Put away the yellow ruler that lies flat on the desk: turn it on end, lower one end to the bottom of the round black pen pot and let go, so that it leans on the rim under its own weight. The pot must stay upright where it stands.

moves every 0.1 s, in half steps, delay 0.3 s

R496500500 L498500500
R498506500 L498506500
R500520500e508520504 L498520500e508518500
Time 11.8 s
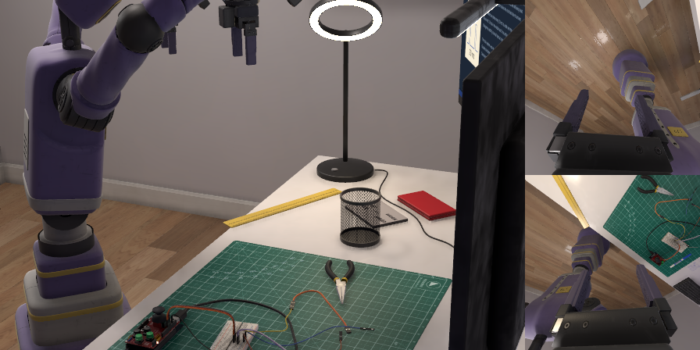C521 R488593643500600500533500406068e444572621 L440615772500600500533500405068e383575773

R498536500e508536504 L498536498e508536500
R498544500e506544502 L498544498e508544502
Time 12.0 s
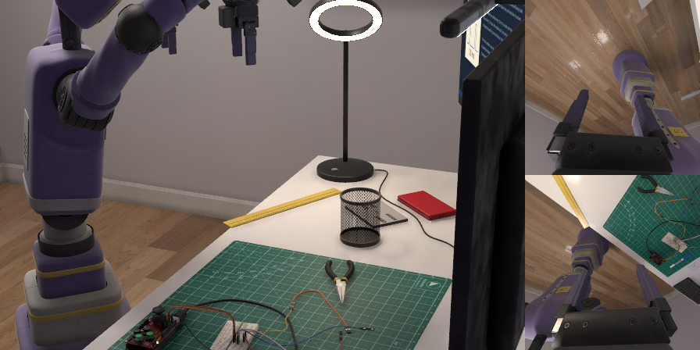C521 R488593643500600500533500406068e444572621 L440616772500600500533500405068e383575773

R498542498e506542500 L498542500e506544504
R496534498e506538504 L496534500e506540502
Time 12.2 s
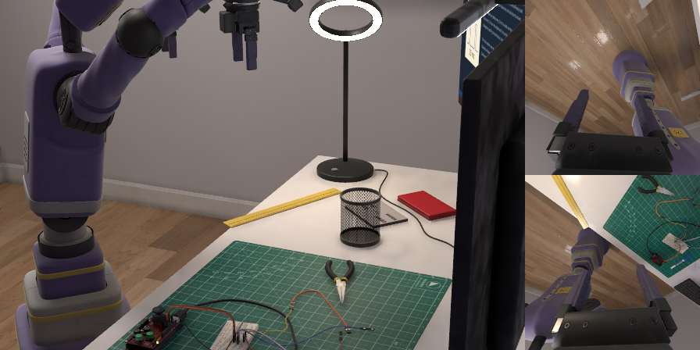C521 R488596643500600500533500406068e444574621 L440619772500600500533500406068e383577774

R494520500e506528506 L494518498e506528498
hold
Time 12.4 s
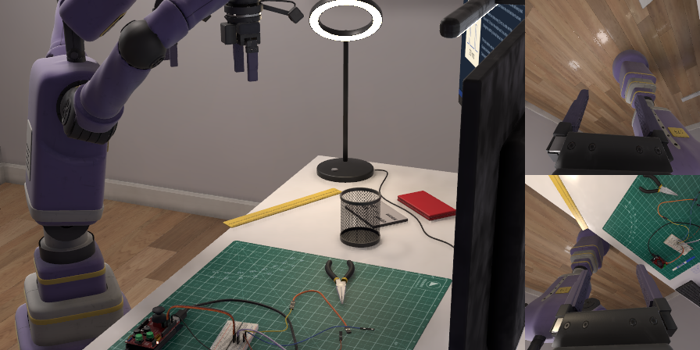C521 R489601643500600500533500405068e444579620 L440624772500600500533500406068e384582774

hold
R498500500
